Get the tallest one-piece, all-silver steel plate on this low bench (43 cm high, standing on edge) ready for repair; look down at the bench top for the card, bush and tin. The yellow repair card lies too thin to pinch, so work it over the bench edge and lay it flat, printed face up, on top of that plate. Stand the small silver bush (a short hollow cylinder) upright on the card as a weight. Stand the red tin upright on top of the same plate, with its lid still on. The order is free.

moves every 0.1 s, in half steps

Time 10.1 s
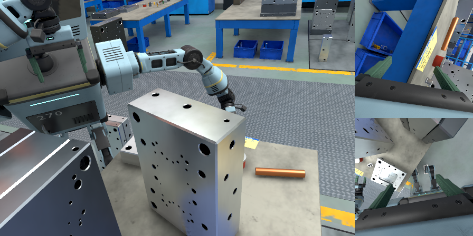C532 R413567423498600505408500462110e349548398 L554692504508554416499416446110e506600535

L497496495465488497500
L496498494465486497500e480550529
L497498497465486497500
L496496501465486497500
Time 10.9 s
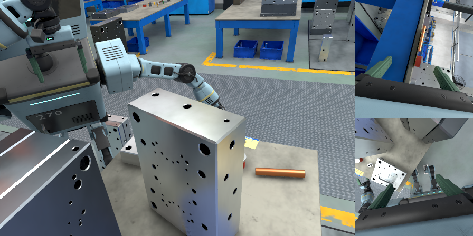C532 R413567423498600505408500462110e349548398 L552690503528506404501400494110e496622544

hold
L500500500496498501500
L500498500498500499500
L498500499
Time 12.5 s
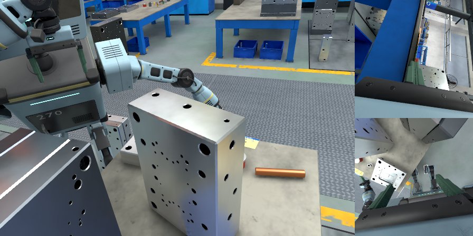C532 R413567423498600505408500462110e349548398 L555690501530500404500400500000e494628543

L501470498
L499436496
L491412482499502502500
L482406467499504504500
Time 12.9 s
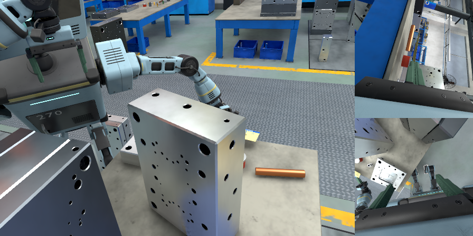C532 R412567423498600505408500462110e349548398 L553675499529500404501400500000e501611542

L479406455499504504500
Re498500499 L476406452499504504500e534394416
L473406447497506503500e520404420
L474406445495506503500
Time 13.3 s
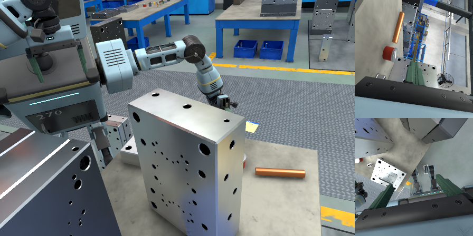C532 R412567423498600505408500462110e349548398 L548655488526500403504400501000e509587524

L473412443497506503500
L473412441496506501500e487414456
L474412439496506501500e477414480
L475412441496506501500e473418487
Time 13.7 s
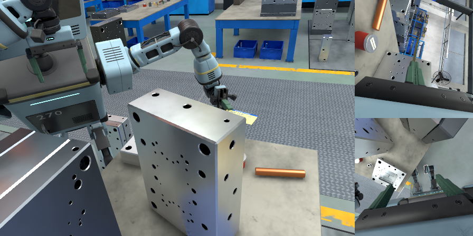C532 R413567423498600505408500462110e349548398 L542636474523498403506400503000e507568513

L474412439496506501500e470422475
L471414436494506500500e467426472
L469416433494506500500e461428491
L471416434496506501500e457432503
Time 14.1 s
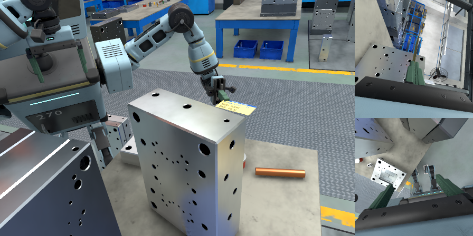C532 R413567423498600505408500462110e349548398 L536617460519494402506400507000e499550509

L471418434496506501500e456438519
L471420434496506501500e456450542
L470422431496508499500e458462556
L470424431497508497500e463474560
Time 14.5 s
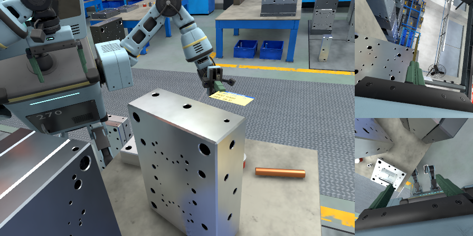C532 R413567423498600505408500462110e349548398 L530599445514491401506401510000e489539517

L467428428498508499500e472488558
L466432425499510497500e484500556
L463438420501512496500e497514547
L462442416503514497500e509524537
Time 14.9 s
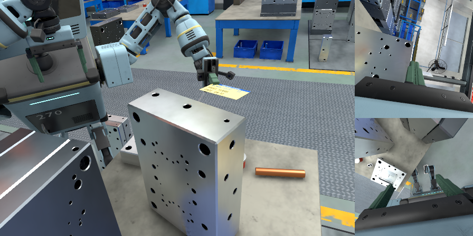C532 R413567423498600505408500462110e349548398 L522585428506491401505401510000e485538529

L459452413508516496500e520530517
L458462410511518493500e520516484
L462476418511518493500e513496454
L468490432510516495500e507488446
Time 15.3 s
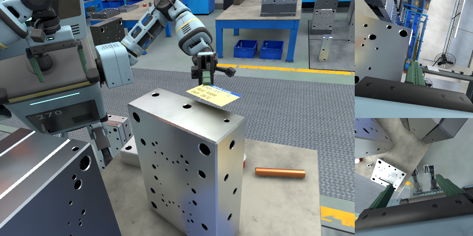C532 R413567423498600505408500462110e349548398 L513577409492498400501400502000e489541526

L481498462506510496500
L496502488503504499500
hold
L500500500
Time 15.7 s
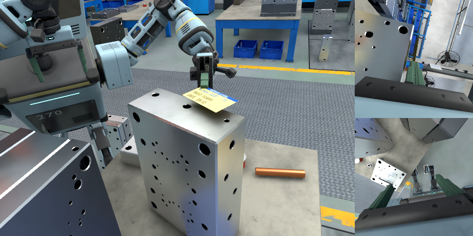C532 R413567423498600505408500462110e349548398 L512577406489500401500400500000e489540522

L497502497
L489512490
L479522480500498500500
L480524483
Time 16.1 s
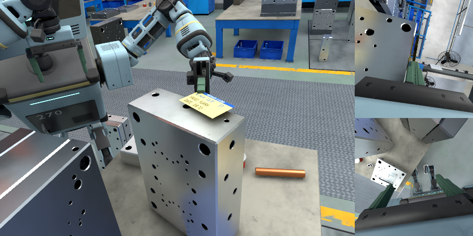C532 R413567423498600505408500462110e349548398 L509580403490500401500400500000e491542521

L489520490
L497510497
hold
hold
L500500500500500500540
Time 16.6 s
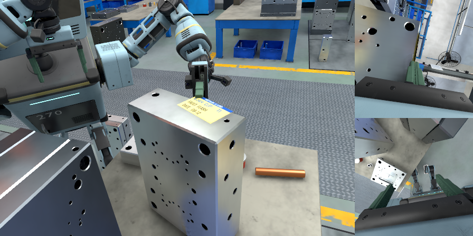C532 R413567423498600505408500462110e349548398 L508582402490500401500400500000e492543521

L500500500500500500540
L500500500500500500540
L500500500500500500540
L500500500500500500540
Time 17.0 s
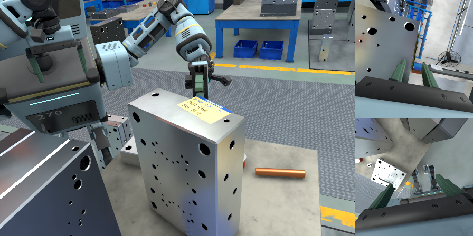C532 R413567423498600505408500462110e349548398 L508582402490500400500400500048e492543521

L500500500500500500540
L500500500500500500540
L500500500500500500531
hold
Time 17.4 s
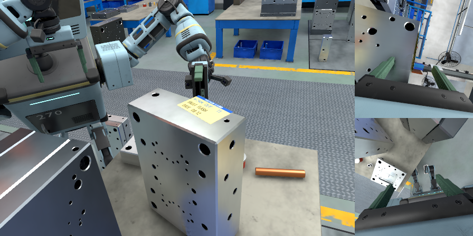C532 R413567423498600505408500462110e349548398 L508582402490500400500400500105e492543521

hold
hold
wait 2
L500502500509500499500
L500502500520500498500e479472493
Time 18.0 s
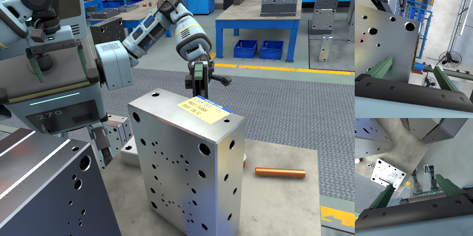C532 R413567423498600505408500462110e349548398 L508582403490503401500400497108e491542520

L500502500527500496500e469464492
L500502500533500496500e459454482
L502504501535500497500e451446469
L502502501535500497500e446446459
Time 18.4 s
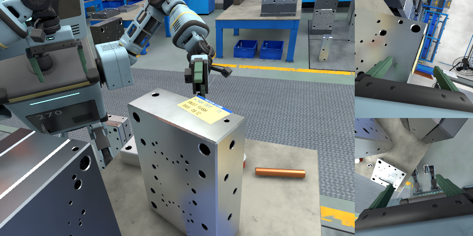C532 R413567423498600505408500462110e349548398 L508583403490525404497403475108e483532516

L499504502535500497500e455458464
L501504503535500497500e474478483
L501502503535500497500e492494493
L501502503533500496500e497500495
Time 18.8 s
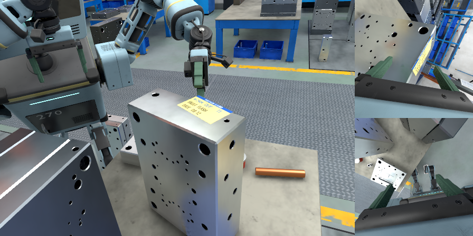C532 R413567423498600505408500462110e349548398 L508584403491550414495413450108e477527512

L503502503533500496500e501500490
L503502505535500497500e503500484
L503502505535500497500e504502480
L503502505535498497500e506502477
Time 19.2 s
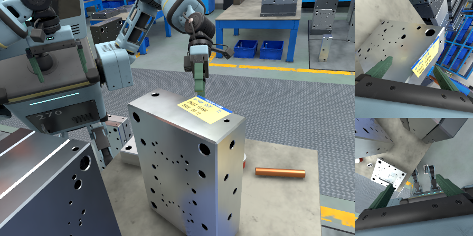C532 R413567423498600505408500462110e349548398 L509584404492570429492429430108e477527509

L503502505535498497500e505504472
L502502507533500496500e506504470
L502512507524500497500e506506475
L501522503515500499500e509506484
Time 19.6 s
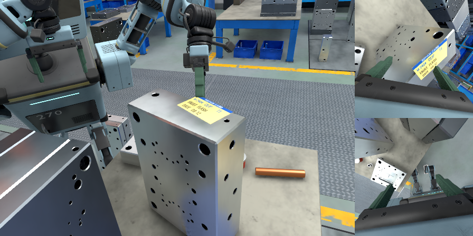C532 R413567423498600505408500462110e349548398 L509585405494585447492447416108e479528503

L500528500e516512495
L500528500e520516504
L500518500e513512506
Le506504502
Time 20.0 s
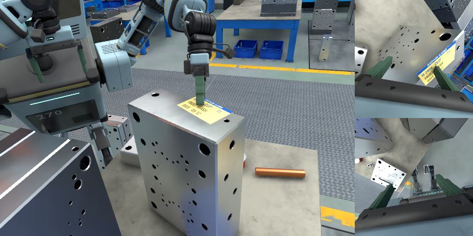C532 R413567423498600505408500462110e349548398 L509589405495586449491449414108e482530503

L500506500
L500506500503500499500
hold
hold
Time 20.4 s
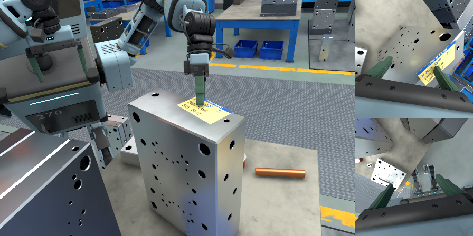C532 R412567423498600505408500462110e349548398 L509589405495586449491449414108e482530503

L494506494e506506496
L485506482e509510490
L480506479e509510486
L478506478e509508484
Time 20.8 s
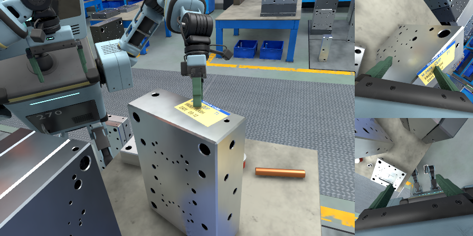C532 R413567423498600505408500462110e349548398 L507589402495586449491449415108e484532502

L480506479e509510484
L482506479e509510484
L488506485
hold
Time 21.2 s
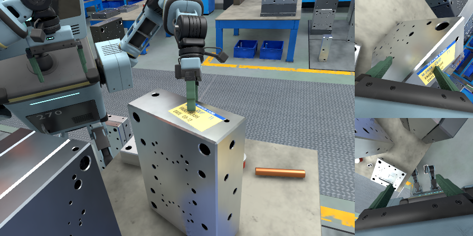C532 R413567423498600505408500462110e349548398 L503589398495586449491449414108e485534500

L499494502e506506500
L503480505e513510506
L506468506e512512508
L506466508e512512508
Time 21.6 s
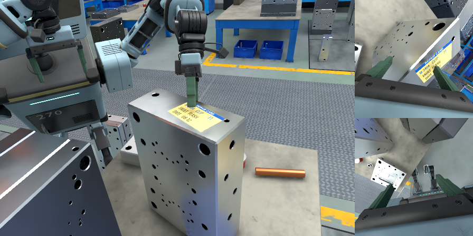C532 R413567423498600505408500462110e349548398 L504586399495587450491450414108e487536501

L504478506
L502492501
hold
hold
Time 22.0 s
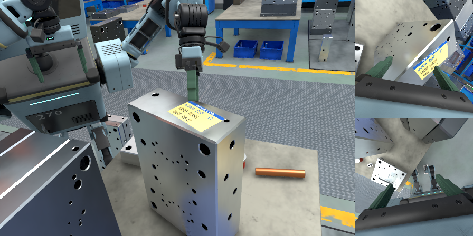C532 R413567423498600505408500462110e349548398 L504583400495587450491450414108e488536502

L519500519497508495492
L542500539495516490500
L558504555492522485500
L563510563491524482500
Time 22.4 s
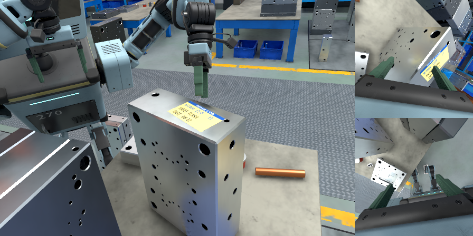C532 R413567423498600505408500462110e349548398 L512583407496585448479448417100e492541510

L560518566492526480500
L556526565492526479500
L550536565492526479500
L544544563492526480500
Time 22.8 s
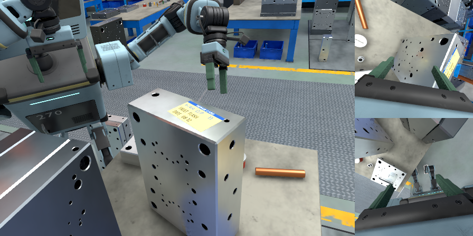C532 R413567423498600505408500462110e349548398 L524588422498582443455448427100e499554525

L538548557492524480500
L532552549494522481500e513574551
L525556544493522483500e498544546
L522560541493524483500e487518544
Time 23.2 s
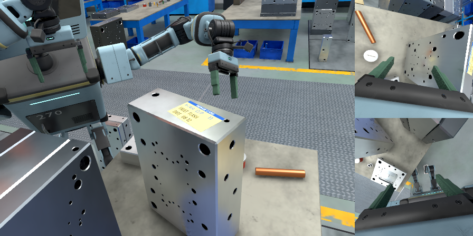C532 R413567423498600505408500462110e349548398 L532600433498578438436452441100e501570537

L524564544494524481500e484510541
L525570544494524481500
L525578544494526481500
L524582542492526479500
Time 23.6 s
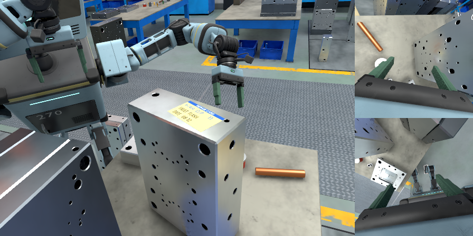C532 R413567423498600505408500462110e349548398 L537615442497575434419459458100e498573545

L522584541492526479500
L522584541494528479500
L523586539494528479500
L519588538492526479500
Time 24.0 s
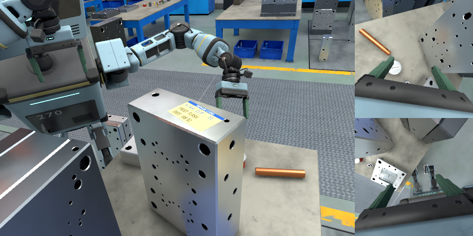C532 R413567423498600505408500462110e349548398 L542634451495572430407472478100e497578548

L517590537492526479500
L517590537494528479500
L517592537494528479500
L516592535492528479500
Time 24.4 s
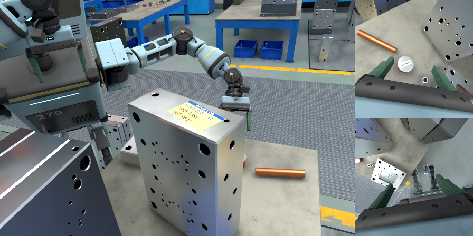C532 R413567423498600505408500462110e349548398 L545654459491569428401486499100e499585548

L515586532492526479500
L514570528496522482500
L510550522498516487500
L503526511498508493500
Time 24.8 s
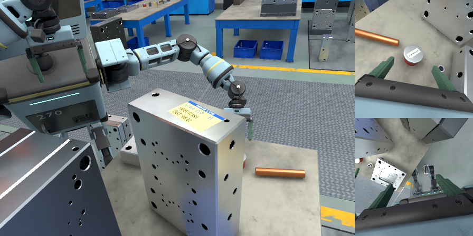C532 R413567423498600505408500462110e349548398 L548669465488567427401499515100e502591544

hold
hold
L499522478
L495548458
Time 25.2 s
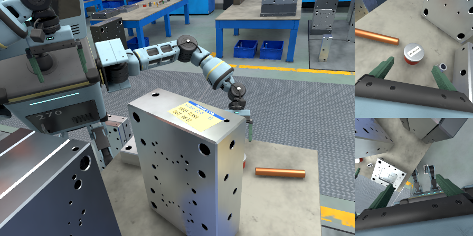C532 R412567423498600505408500462110e349548398 L548672464488567426401500516100e503593542

L493562445
L493562445
L492552453
L492540466
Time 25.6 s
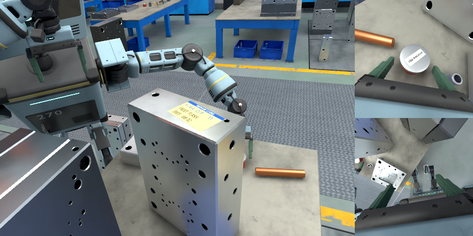C532 R413567423498600505408500462110e349548398 L546685453488567427401500516100e507599531

L496520482
L500506494
hold
hold
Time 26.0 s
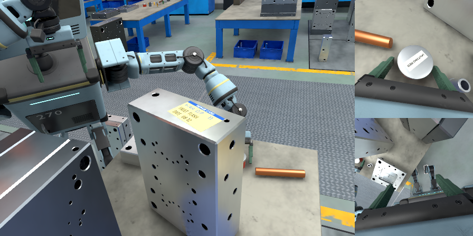C532 R413567423498600505408500462110e349548398 L546687450488567427401500516100e508601529

L500500500500500500460
L499500502500500500460
L499500502500500500460
L500500500500500500460
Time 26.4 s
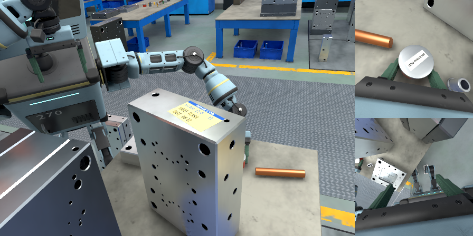C532 R413567423498600505408500462110e349548398 L546687450488567427401500516067e508601529

L500500500500500500460
L501500498500500500490
L500500500500500500490
L500500500500500500490
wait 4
L499470504
L498438506
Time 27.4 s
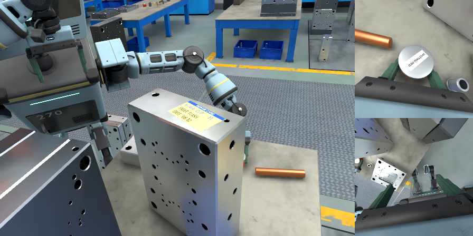C532 R413567423498600505408500462110e349548398 L546685451488567427401500516066e507600531

L492412499
L481400494500502500500
L476394490e479474550
L475394487498502499500
